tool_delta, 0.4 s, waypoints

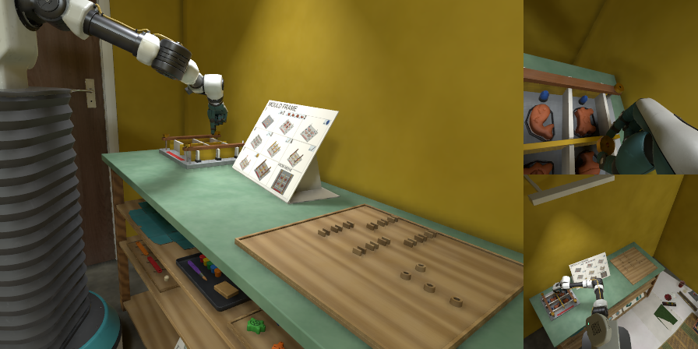R -195 227 1469, 0 100 -1, 1 1 100, 11, tips 16 28 124, 15 65 125, 7 45 63, -10 43 56, -22 41 51. Base. Camera 1126, 1 27 96, 100 -5 0

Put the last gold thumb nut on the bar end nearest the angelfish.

R409477500500500504489t501519494i503482494m500500500r500499500l501499501 B500500500
